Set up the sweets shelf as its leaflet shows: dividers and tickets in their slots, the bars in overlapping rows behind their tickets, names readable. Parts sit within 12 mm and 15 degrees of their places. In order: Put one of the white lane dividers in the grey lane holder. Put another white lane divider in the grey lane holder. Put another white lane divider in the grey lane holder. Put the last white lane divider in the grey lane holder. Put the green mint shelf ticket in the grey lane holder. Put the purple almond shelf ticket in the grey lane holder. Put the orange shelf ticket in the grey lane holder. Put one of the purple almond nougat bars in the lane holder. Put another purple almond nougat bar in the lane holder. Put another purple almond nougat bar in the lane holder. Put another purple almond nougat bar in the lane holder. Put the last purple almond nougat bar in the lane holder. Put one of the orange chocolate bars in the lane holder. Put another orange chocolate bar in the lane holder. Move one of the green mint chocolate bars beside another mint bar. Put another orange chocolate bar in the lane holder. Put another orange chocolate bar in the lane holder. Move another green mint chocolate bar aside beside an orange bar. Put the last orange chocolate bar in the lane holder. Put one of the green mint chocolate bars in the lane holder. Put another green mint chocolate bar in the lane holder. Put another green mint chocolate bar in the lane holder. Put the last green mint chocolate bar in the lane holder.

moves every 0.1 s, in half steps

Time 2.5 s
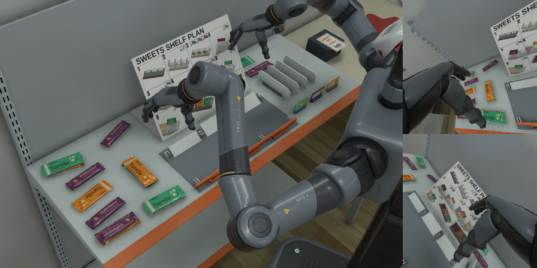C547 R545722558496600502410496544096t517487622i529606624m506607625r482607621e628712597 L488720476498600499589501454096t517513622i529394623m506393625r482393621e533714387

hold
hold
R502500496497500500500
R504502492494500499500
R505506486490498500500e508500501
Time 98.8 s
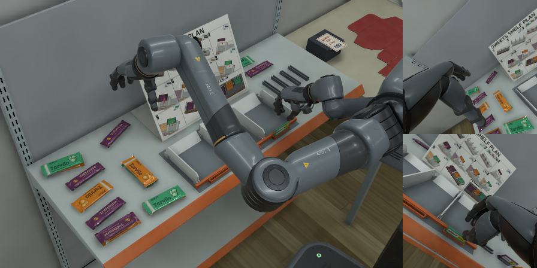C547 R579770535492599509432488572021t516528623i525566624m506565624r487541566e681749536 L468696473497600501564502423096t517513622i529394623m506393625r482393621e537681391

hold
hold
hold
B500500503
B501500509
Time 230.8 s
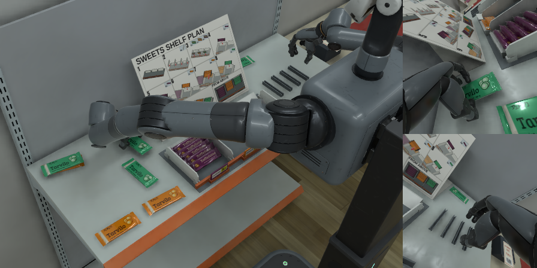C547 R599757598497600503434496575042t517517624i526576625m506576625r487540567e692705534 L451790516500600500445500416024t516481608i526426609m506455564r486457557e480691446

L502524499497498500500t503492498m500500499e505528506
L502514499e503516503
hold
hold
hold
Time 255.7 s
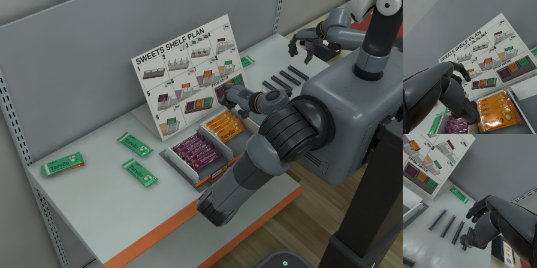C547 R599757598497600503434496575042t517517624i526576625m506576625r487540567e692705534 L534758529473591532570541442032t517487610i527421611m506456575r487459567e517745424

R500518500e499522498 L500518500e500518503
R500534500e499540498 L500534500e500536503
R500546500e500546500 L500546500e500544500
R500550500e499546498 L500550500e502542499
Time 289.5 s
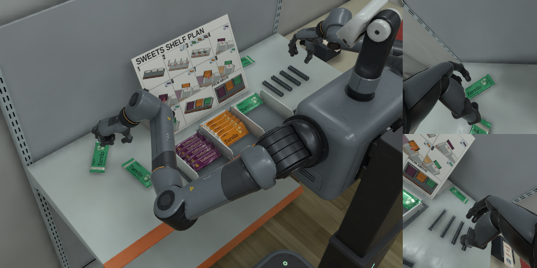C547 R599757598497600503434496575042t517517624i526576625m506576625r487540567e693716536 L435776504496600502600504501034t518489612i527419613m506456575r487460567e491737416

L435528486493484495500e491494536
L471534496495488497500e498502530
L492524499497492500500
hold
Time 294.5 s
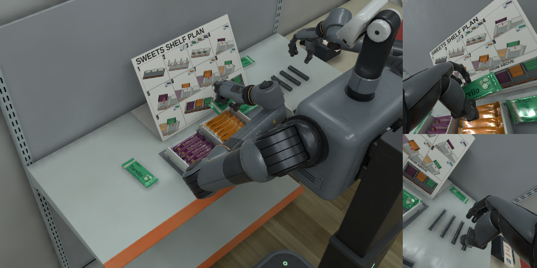C547 R599757598497600503434496575042t517517624i526576625m506576625r487540567e693716536 L528768546472592527580538453024t517481608i526426609m506455563r486457557e509751451

L598522567502516509500e555498571
L584522558503514507500e548494559
L558522543503514510500
L534522526503514510500
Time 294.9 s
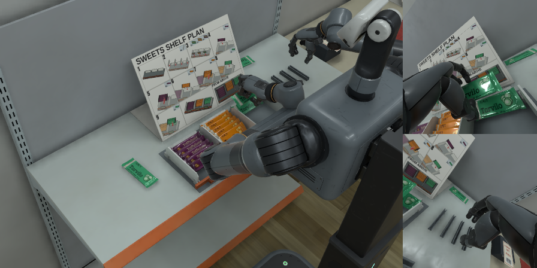C547 R599757598497600503434496575042t517517624i526576625m506576625r487540567e693716536 L549773560468589532571545446024t517481608i526426609m506455563r486457557e520750464

L514514511502510506500
hold
hold
hold
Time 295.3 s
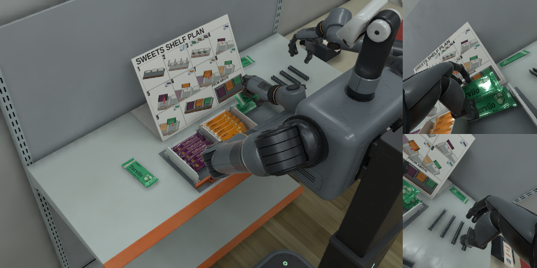C547 R599757598497600503434496575042t517517624i526576625m506576625r487540567e693716536 L552775562466587535566549443024t517481608i526426609m506455563r486457557e520750465

L501522502501500494500
L502544506502498493500
L499552506
L498548504500498497500
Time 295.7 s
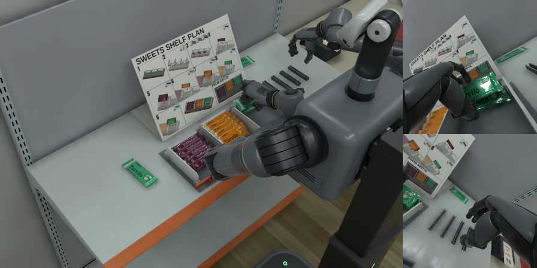C547 R599757598497600503434496575042t517517624i526576625m506576625r487540567e693716536 L552783563468588536568547444024t517481608i526426609m506455563r486457557e522751464

L500538503
L503524500e503500503
L503510500
L500504500
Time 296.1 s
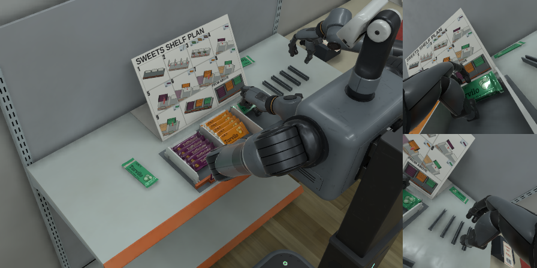C547 R599757598497600503434496575042t517517624i526576625m506576625r487540567e693716536 L552789564469588535569547444024t517481608i526426609m506455563r486457557e523752464

hold
hold
Lt501493498i499506498
L502500499t501498500i500502500
L503500497t500501500i500499500
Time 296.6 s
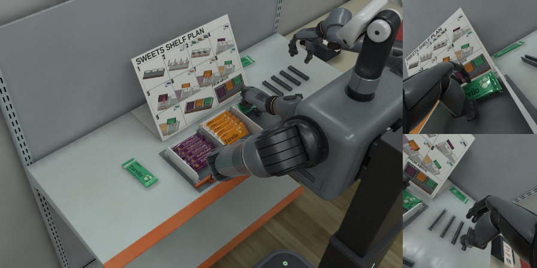C547 R599757598497600503434496575042t517517624i526576625m506576625r487540567e693716536 L552789564469588535569546444024t517481608i526426609m506455563r486457557e523752464

L503498497t500502500i500498500
L503498497t500503500i500497500
L503500497t500505502i501495502m500501504r500501503
L503500497m500501505r500501504
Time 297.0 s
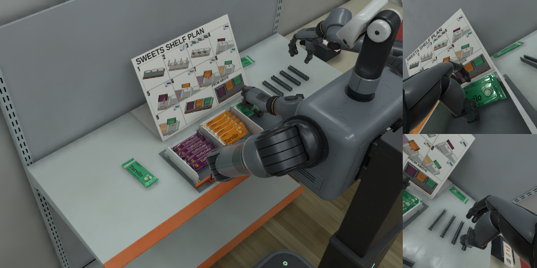C547 R599757598497600503434496575042t517517624i526576625m506576625r487540567e693716536 L553789563469588535569546444029t517484608i527423610m506455564r486457557e524752464

L503500497m500501505r500502504
Lt500503501
hold
hold
L507478489t500503503i500498502m500500503r500500503
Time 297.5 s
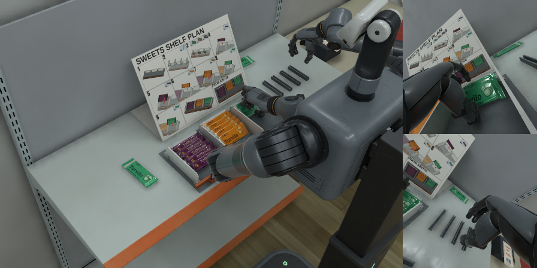C547 R599757598497600503434496575042t517517624i526576625m506576625r487540567e693716536 L553789563469588535569546444033t517487610i527421611m506456569r487459561e524752463

L513452481t500503503m500500504r500501504
L508440481498504501500t500501501m500500504r500501504
L492442481494510502500t500499499m500500503
L461460467485526504500r500500502e429480467
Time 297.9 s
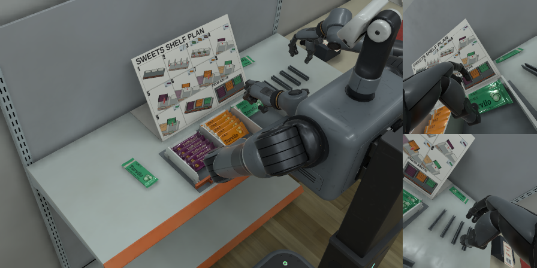C547 R599757598497600503434496575042t517517624i526576625m506576625r487540567e693716536 L555779559470589535567546442036t517490612i527419613m506456573r487460565e520752462

L432482452477544506500t500499500e391466436
L415494443471556506500e377448412
L412494440468562505500e380428399
L413498437470566504500e390406393
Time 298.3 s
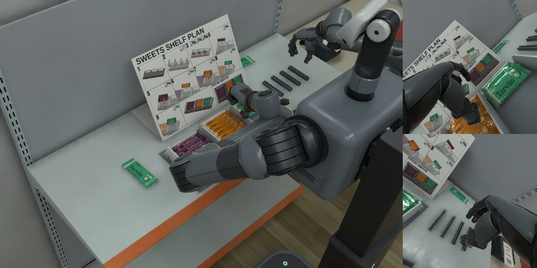C547 R598757598497600503434496575042t517517624i526576625m506576625r487540567e693716536 L538775546477594526535533412035t517488612i527419613m506456574r487460567e496741444

L413502434470566501500e406388391
L408500431473566499500e424368394
L401496429476564496500
L402496430481554495500
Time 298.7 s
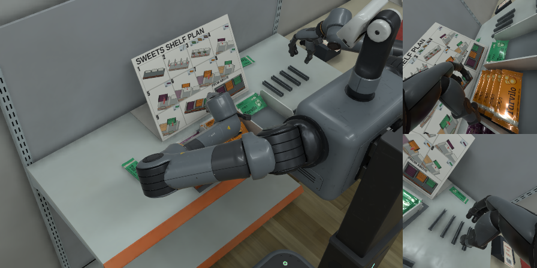C547 R599757598497600503434496575042t517517624i526576625m506576625r487540567e693716536 L518775530487598515488514402035t517488612i527419613m506456574r487460567e479714422

L407498436484544493500
L416500444487536493500
Re502500499 L424498451491526495500e501402486
L428498453493520498500
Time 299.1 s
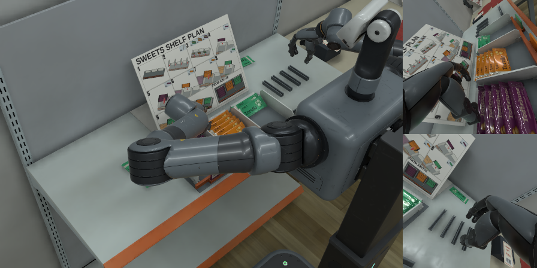C547 R599757598497600503434496575042t517517624i526576625m506576625r487540567e693716536 L500774516494599509461506408035t517488612i527419613m506456574r487460567e477690413

L424498451493518498500e508458481
L410500439492518496500e509490467
L398500428492518496500
L396498422495516497500
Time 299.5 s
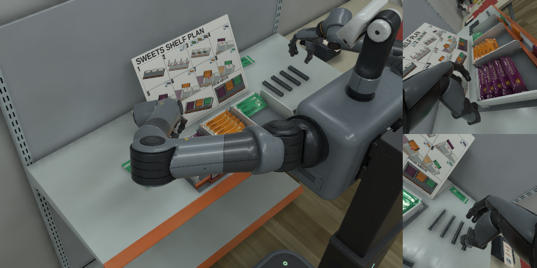C547 R599757598497600503434496575042t517517624i526576625m506576625r487540567e693716536 L481774503496600506449503414035t517488612i527419613m506456574r487460567e480685407

L399500423495514497500
L406510429495512497500
L420522439495512497500
L447534460496510498500
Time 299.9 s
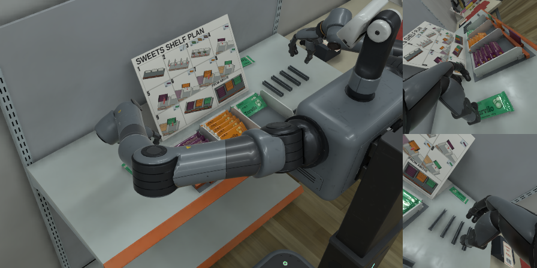C547 R599757598497600503434496575042t517517624i526576625m506576625r487540567e693716536 L461776488499600504441502419035t517488612i527419613m506456574r487460567e481687403

L475540482496506498500e492518519
L492526493e494508515
hold
hold
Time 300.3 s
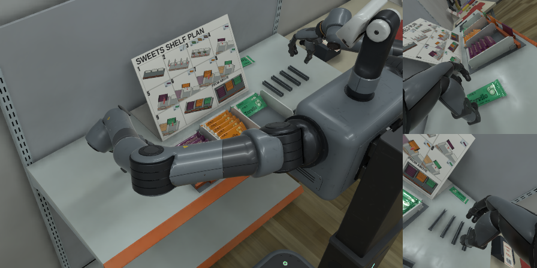C547 R598757598497600503434496575042t517517624i526576625m506576625r487540567e693716536 L458781486500600502438502421035t517488612i527419613m506456574r487460567e480689405

hold
L499522498
L499544498
L500552497
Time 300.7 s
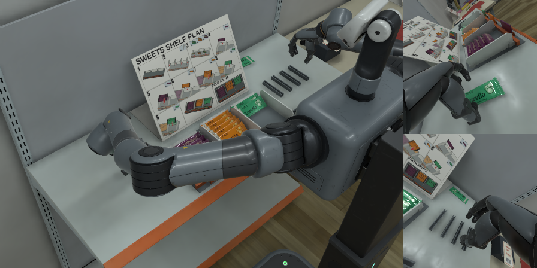C547 R599757598497600503434496575042t517517624i526576625m506576625r487540567e693716536 L458786485500600502439502421035t517488612i527419613m506456574r487460567e479692406

L502548499
L502538499
L500526500
L501512502
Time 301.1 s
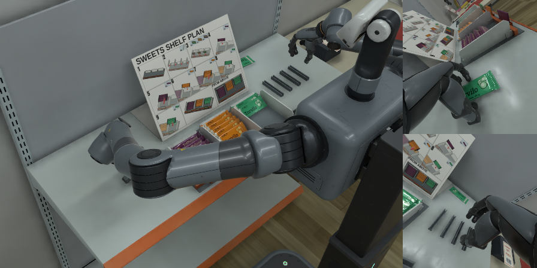C547 R599757598497600503434496575042t517517624i526576625m506576625r487540567e693716536 L458794485500600502439502421035t517489612i527419613m506456574r487460567e478696409

hold
L502506499500502500500
hold
L500506500500500500500
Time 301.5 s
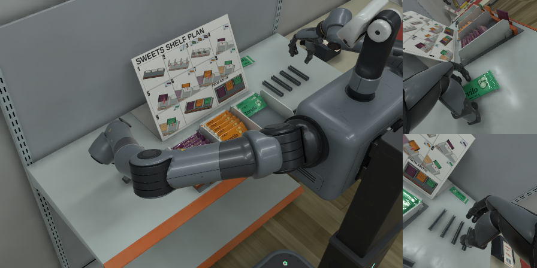C547 R599757598497600503434496575042t517517624i526576625m506576625r487540567e693716536 L458794485500600502438501422034t517488612i527419613m506456574r487460567e478697409

Lt500497496i500503496
Lt500492496i499509496
Lt500493499i500501500
Lt500497500i500503499m500500499r500500499
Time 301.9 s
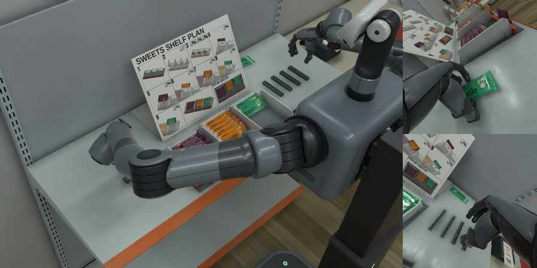C547 R599757598497600503434496575042t517517624i526576625m506576625r487540567e693716536 L458795485500600502438501421027t517484608i527424609m506456574r487460567e478697409

L502498499t501495498i500505497m500500497r500500497
Lt500494497i499508496
Lm500500497r500500497
Lt500496499i499505500m500500497r500500497
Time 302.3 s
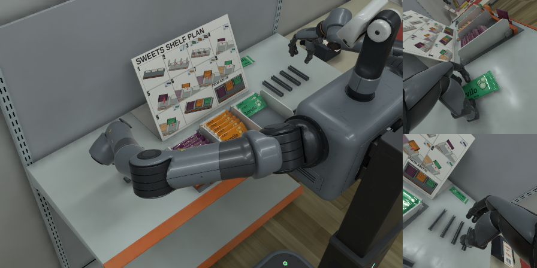C547 R599757598497600503434496575042t517517624i526576625m506576625r487540567e693716536 L458795485500600502438501421024t517482607i527426608m506456572r487460564e478697409

Li500504500m500500497r500500497
Li500505500m500500497r500500497
L500498500t501493499i499506499m500500497
L499480498i499507499m500500497r500499498
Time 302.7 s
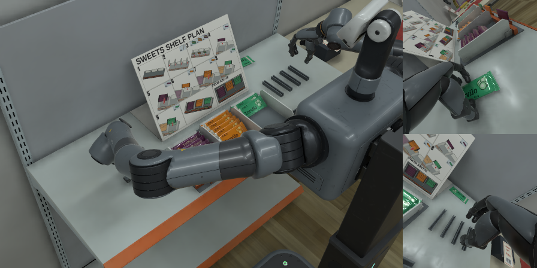C547 R599757598497600503434496575042t517517624i526576625m506576625r487540567e693716536 L458794485500600502438502421024t517482608i526426609m506456568r487460560e479697409

L498454501t501492499i499508498r500499498
L498424504t501491498m500499498r500499498e506460482
L506410508e508452481
L535418528500496500500e509456482
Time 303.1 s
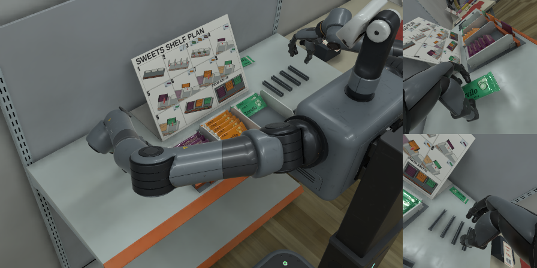C547 R599757598497600503434496575042t517517624i526576625m506576625r487540567e693716536 L458780486499600502438501421024t516481608i526426609m506455565r487459558e480689405

L566438550501490502500t502491498m500500499r500499499e507466489
L589466565504488502500e503480497
L600488573504486502500e495492517
L604498578504484502500
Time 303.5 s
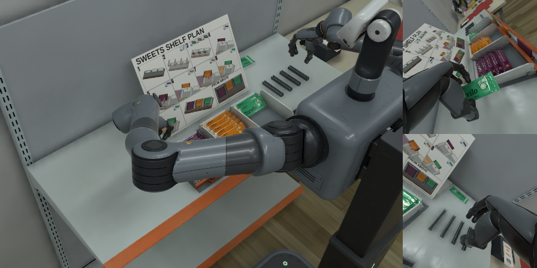C547 R599757598497600503434496575042t517517624i526576625m506576625r487540567e693715536 L473772497498600504444502417024t516481608i526426609m506455564r487458557e480684405

L604500578504484502500
L596502571505482503500
L587504563508480504500
L585504560508476504500e490558529
